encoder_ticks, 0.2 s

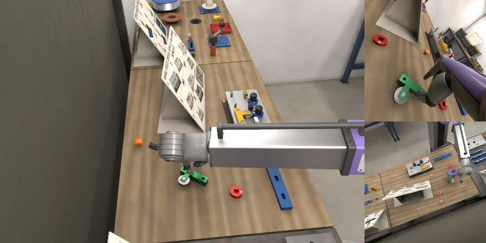R joints 21 83 281 -33 -101 112, 676 -354 63, -5 4 -100, -71 -70 1, 16, tips 15 23 122, 15 72 123, 6 36 87, -8 31 78, -19 32 70. Torso joints 708. Base. Camera 815 267 834, -12 -74 -67, -98 20 -5
2290,2992,281,1675,895,3320,16,15,23,122,15,72,123,6,36,87,-8,31,78,-19,32,70,708,0,0,2048

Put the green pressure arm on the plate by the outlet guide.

2291,2979,282,1679,909,3326,16,15,23,122,15,72,123,6,36,86,-8,31,78,-18,33,71,708,0,0,2048
